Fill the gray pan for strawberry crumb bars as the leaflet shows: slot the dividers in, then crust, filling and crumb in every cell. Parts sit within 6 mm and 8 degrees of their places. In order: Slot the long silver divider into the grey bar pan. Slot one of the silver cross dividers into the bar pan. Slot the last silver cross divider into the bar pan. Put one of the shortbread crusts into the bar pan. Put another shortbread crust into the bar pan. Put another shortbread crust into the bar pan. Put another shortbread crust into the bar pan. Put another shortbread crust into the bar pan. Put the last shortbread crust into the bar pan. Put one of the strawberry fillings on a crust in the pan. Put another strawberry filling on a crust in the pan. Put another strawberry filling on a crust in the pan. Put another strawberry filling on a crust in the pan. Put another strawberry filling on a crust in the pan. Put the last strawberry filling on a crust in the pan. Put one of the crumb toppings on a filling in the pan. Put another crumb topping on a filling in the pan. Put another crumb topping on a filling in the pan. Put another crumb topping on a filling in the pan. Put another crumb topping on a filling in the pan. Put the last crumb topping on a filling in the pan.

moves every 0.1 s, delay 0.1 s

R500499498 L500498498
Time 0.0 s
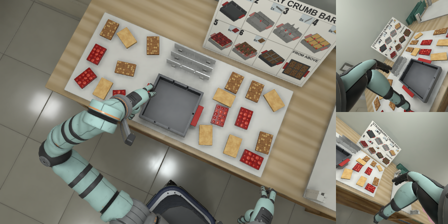C580 R554690221500600500566500575080t513490603i518589604m503589605e596658155 L482706289500600500434500425080t513510603i518411604m503410605e417714254

R499495497 L499495498
R498488496501500500500e494487494 L499487497501500500500e498489498
R498480496e491476489 L499479496e496479495
R498473495501500499500e491472490 L498473495e496473495
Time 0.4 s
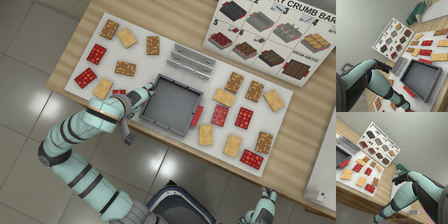C580 R554685220500600500566500575080t513490603i518589604m503589605e593652152 L481701289500600501434501425080t513510603i518411604m503410605e417709253

R499472496e492474493 L498472496500500499500e497472496
R501476499e493476494 L500475498e497473495
R502480501e495478496 L502479500e497475496
R503481501e496479496 L502480501e497476496
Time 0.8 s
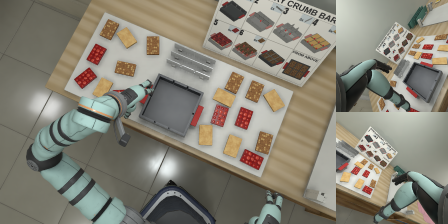C580 R553674219501600500566499575080t513490603i518589604m503589605e590641148 L481690288501600500434501425080t513510603i518411604m503410605e416697251

R502481500500500501500e496479496 L501481500e497476496
R501483499e497480498 L501484499500500501500e497479496
R501490500e499484500 L501489499e497484498
R502497500500500500500 L501496499
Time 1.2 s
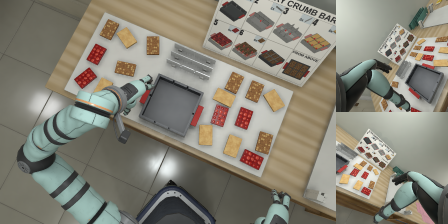C580 R554667220500600500566500575080t513490603i518589604m503589605e589632147 L481684289500600500434500425080t513510603i518411604m503410605e414688250

hold
L501499500
hold
hold
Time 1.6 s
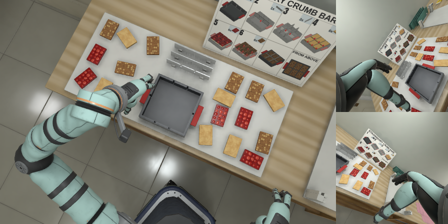C580 R555668221500600500566500575080t513490603i518589604m503589605e589632147 L482685289500600500434500425080t513510603i518411604m503410605e414688250

B501502501
R499498497 B504509506
B508519512
B513530519
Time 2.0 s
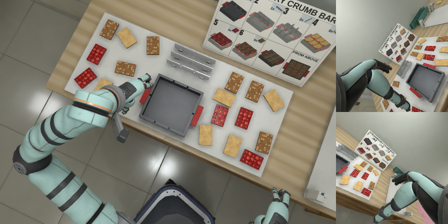C580 R552668224500600501564500577080t513490603i518589604m503589605e587632153 L478684291500600501436500424080t513510603i518411604m503410605e410688252

B517540525
B520548529
B522554533
B524558536
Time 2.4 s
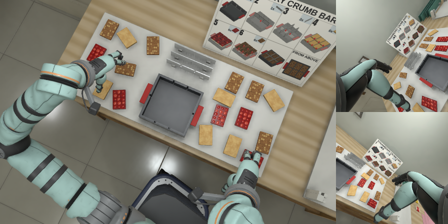C580 R532668253500600500556500583080t513490603i518589604m503589605e577632180 L451685312500600500444500417080t513510603i518411604m503410605e392688263

B524559537
B524558537
B523556535
B521552532
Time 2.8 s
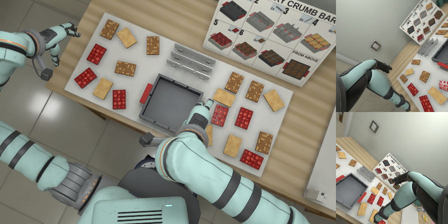C580 R510668276500600500548500588080t513490603i518589604m503589605e560632212 L424685328500600500452500412080t513510603i518411604m503410605e367688274

B518545528
B515536522
B512527516
B507516510
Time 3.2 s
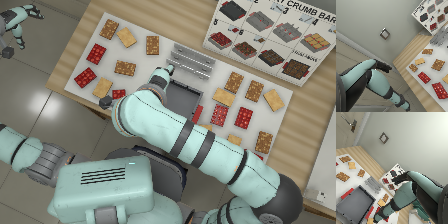C580 R491668293500600500541500591080t513490603i518589604m503589605e548632231 L402685338500600500459500409080t513510603i518411604m503410605e351687280

hold
hold
hold
hold
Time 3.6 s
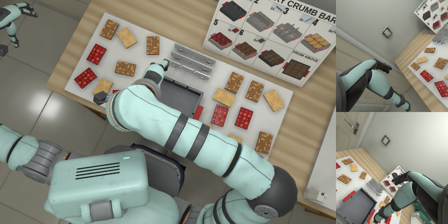C580 R492668292500600500541500591080t513490603i518589604m503589605e547632233 L403684337500600500459500409080t513510603i518411604m503410605e349687281

hold
hold
hold
hold
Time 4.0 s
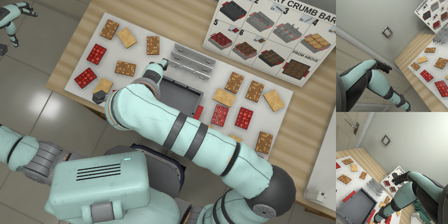C580 R491668294500600500541500591080t513490603i518589604m503589605e546632233 L402685338500600500459500409080t513510603i518411604m503410605e349688281

hold
hold
R500499499
R498501501500500501500
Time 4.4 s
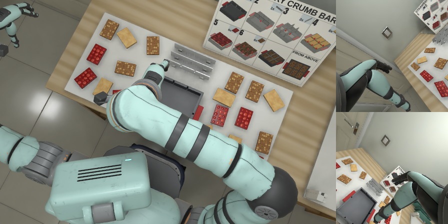C580 R492668293500600500541500591080t513490603i518589604m503589605e546632233 L402684337500600500459500409080t513510603i518411604m503410605e349688281

R496504503499501505500
R494507505499502509500e503504506
R491511507499502513500e504505507
R486514509497504519500e506509512
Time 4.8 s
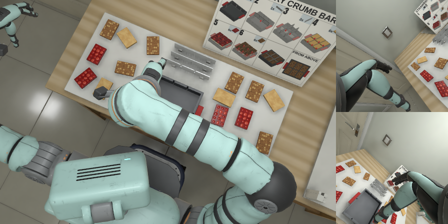C580 R488672296487599498543507590080t513490603i518589604m503589605e548634236 L402684338500600500459500409080t513510603i518411604m503410605e349688281

R481517512496506524500e507512516
R477518514494508529500e509515517
R474518514491511534500e511518519
R471516515488515539500e513521521
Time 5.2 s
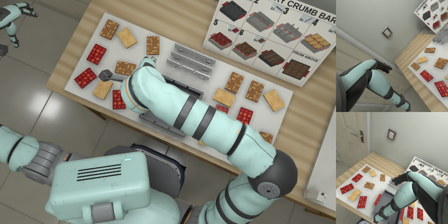C580 R476680302447585493545535582080t513490603i518589604m503590605e551640243 L402685338500600500459500409080t513510603i518411604m503410605e349688281

R470511516484519544500e514523521
R472507519479524549500e515527521
R477502523474528552500e516532522
R485498530469532555500e516534521
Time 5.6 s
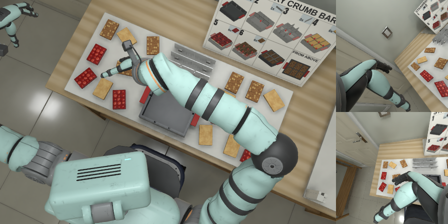C580 R462682312404528503526583549080t513490603i518589604m503590605e557651253 L402684338500600500459500409080t513510603i518411604m503410605e349688281

R495496537463535558500e516537520
R508498543459536560500e516541519
R522502548456537561500
R534506550454537563500
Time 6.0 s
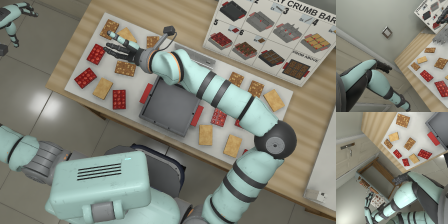C580 R465679333427465558454589495080t513490603i518589604m503590605e563668260 L402685338500600500459500409080t513510603i518411604m503410605e349688281

R542511548455536565500
R548515542457536565500e510542509
R552519535460535564500e505538508
R551522525463534563500e503537507
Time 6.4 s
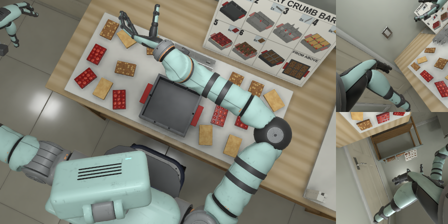C580 R491688355510494599401494510080t513490603i518589604m503590605e567685264 L402684338500600500459500409080t513510603i518411604m503410605e349688280

R549528515465534560500e501537506
R545534506467533554500e500534504
R541539497468532549500
R535543488469531543500
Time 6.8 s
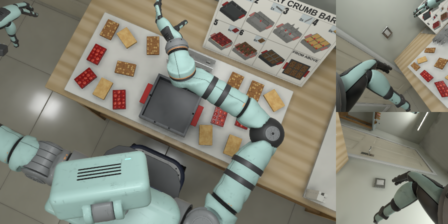C580 R510707357532561573447448567080t513490603i518589604m503590605e568700266 L402684338500600500459500409080t513510603i518411604m503410605e349688280

R530545481471529537500
R524544477472527531500e498529499
R520541475474524526500e498528498
R517536474476521521500e499524497
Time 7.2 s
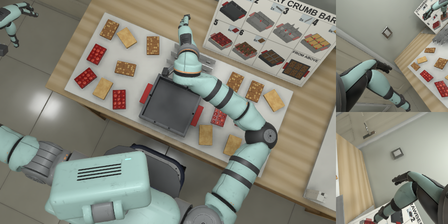C580 R520727346517594530499470595080t513490603i518589604m503590605e568712265 L402684338500600500459500409080t513510603i518411604m503410605e349688280

R513530475479518516500e499520497
R510524478483514513500e498517497
R508518481486511510500e499514497
R506513485490508506500e498510498
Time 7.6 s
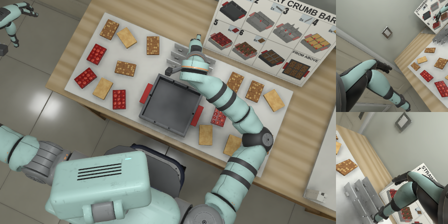C580 R523737337503600506520493598080t513490603i518589604m503590605e569720263 L402684338500600500459500409080t513510603i518411604m503410605e349688280

R504508490493505503500e498507499
R502502495
R501500498499501501500
hold
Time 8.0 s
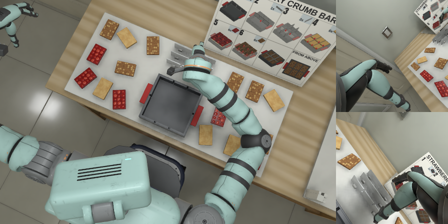C580 R524740335500600500524500597080t513490603i518589604m503590605e568722262 L402684338500600500459500409080t513510603i518411604m503410605e349688280

hold
R501498498
hold
R498505499502502499500t500505501i500495501m500495500
R494519500505507498500t500510501i500490501m500489500
R491529501507510498500t500511501i500488501m500488500
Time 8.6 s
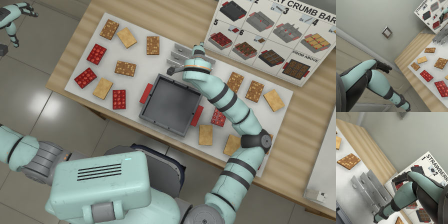C580 R523742335501600502527498596080t513492604i518586605m503587605e567725262 L402684338500600500459500409080t513510603i518411604m503410605e349688280

R490533502508511497500t500512500i500488500m500488500
R492526501507509497500t500511500i500489500m500488500
R496512499t500511500i500489500m500488500
Rt500512500i500489500m500488500
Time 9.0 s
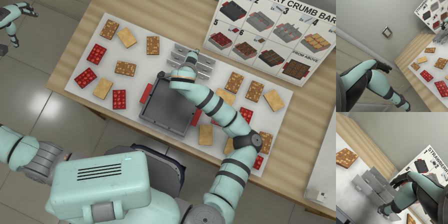C580 R519755336505599511540488591051t513507605i518570606m503571605e563732262 L402684338500600500459500409080t513510603i518411604m503410605e349688280

Rt500511500i500488500m500488500
Rt500510500i500489500m500489500
Rt500509500i500494500m500495500
Rt500503500i500496500m500496500
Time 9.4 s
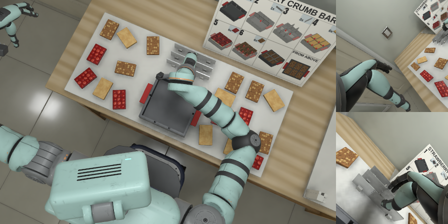C580 R520755336505599511540487591024t513519605i518557606m504557605e563732262 L402684338500600500459500409080t513510603i518411604m503410605e349688280

Rt500502500m500499500
R501497498t500506498i500494498m500497499
Rt500501500i500500499m500499500
Rt500501500i500501500
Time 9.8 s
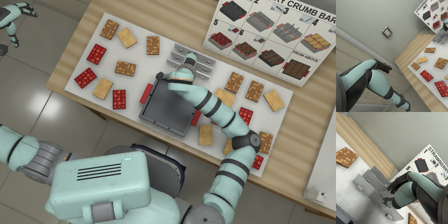C580 R520754336505599511540487591015t513525604i518552605m504554605e563732262 L402684338500600500459500409080t513510603i518411604m503410605e349688280

hold
R500500499
R500510499500501500500
R500520498
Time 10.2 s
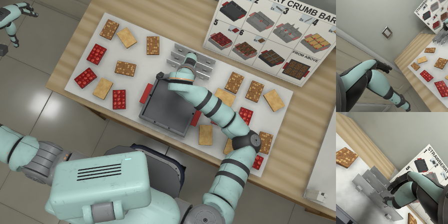C580 R520755336506599511540487591017t513524604i518554605m504554605e563733262 L402684338500600500459500409080t513510603i518411604m503410605e349688280

R500520498
R500514498
R500506498
hold
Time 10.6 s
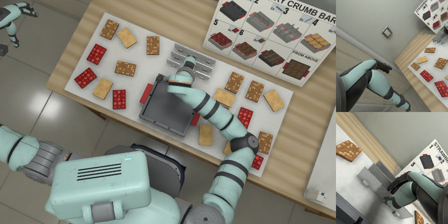C580 R519763336506599511541487590017t513524604i518554605m504554605e563736260 L402684338500600500459500409080t513510603i518411604m503410605e349688280

hold
hold
R501499499t500505500i500495500m500495500
hold
Rt500505500i500495500m500494500
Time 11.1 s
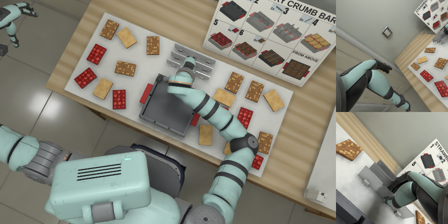C580 R519764336506599511541487590010t513528604i518551605m504551606e563736260 L402684338500600500459500409080t513510603i518411604m503410605e349688280

Rt500504500i500495500m500494500
Rt500504500i500495500m500494500
R501497498t500504500i500494500m500494500
R501495498t500505500i500495500
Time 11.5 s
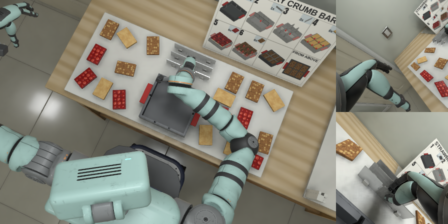C580 R520763336506599511541487590001t513531605i518545606m503545606e563736260 L402684338500600500459500409080t513510603i518411604m503410605e349688280

R500491499t501512495i499492496m500495497
R500483499t503526487i498484491m501491494
R500476498t505534478i498479486m501488491
R498467494t505533480
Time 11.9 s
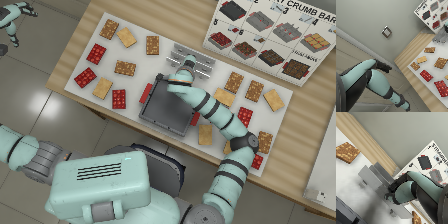C580 R519757336506599511541487591000t513534604i519543605m504544605e563734261 L402684338500600500459500409080t513510603i518411604m503410605e349688280

R496463488i497478487m500486492e501484508
R490473476499500499500e501489505
R484486464498500498500
R480494457498500497500e498496503
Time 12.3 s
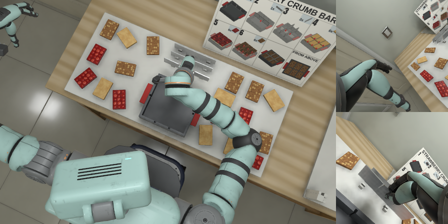C580 R515746326507599510540488591000t513535604i518544605m504544605e563730263 L402684338500600500459500409080t513510603i518411604m503410605e349688281

R478497455499500497500e504475507
R477498454498500497500e506448513
R480499456497500497500e501434515
R486499465497501497500e496443512
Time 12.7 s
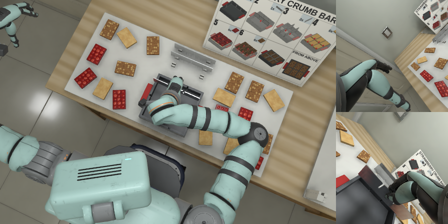C580 R506746307511599510539486591000t513534604i518544605m504544605e565711267 L402684338500600500459500409080t513510603i518411604m503410605e349688280

R492499476e492460508
R496499487e495480504
Re498494501
hold
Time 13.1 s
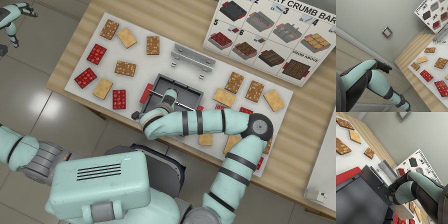C580 R503746301513599508540488591000t513535604i518544605m504544605e563700269 L402684338500600500459500409080t513510603i518411604m503410605e349688281

hold
hold
hold
R499498498
hold
